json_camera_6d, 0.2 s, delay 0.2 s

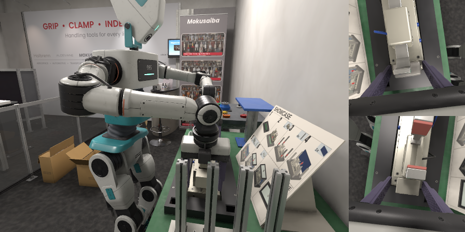R 91 213 585, 4 88 48, 98 5 -18, 88. L 145 150 848, -5 100 -1, -98 -4 18, 88. Base. Camera 1223, 0 -97 -25
{"right": {"position": [0.091, 0.213, 0.585], "rotation": [0.180, -0.476, 0.861, 0.983, 0.048, -0.179], "gripper": 0.088}, "left": {"position": [0.145, 0.150, 0.848], "rotation": [-0.176, -0.016, -0.984, -0.983, -0.043, 0.177], "gripper": 0.088}, "base": [0.000, 0.000, 0.000]}

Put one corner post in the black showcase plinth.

{"right": {"position": [0.090, 0.194, 0.576], "rotation": [0.180, -0.476, 0.861, 0.983, 0.048, -0.179], "gripper": 0.088}, "left": {"position": [0.146, 0.131, 0.848], "rotation": [-0.176, -0.016, -0.984, -0.983, -0.043, 0.177], "gripper": 0.088}, "base": [0.000, 0.000, 0.000]}
